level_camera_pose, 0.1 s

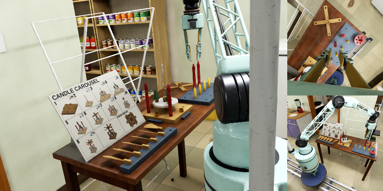R 258 342 1672, -1 100 -3, 100 1 -7, 34. Base. Camera 579, -3 31 95, 99 11 0
R564585668499600497600501493034 B500500500

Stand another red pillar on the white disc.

R564595673500600500600500493034
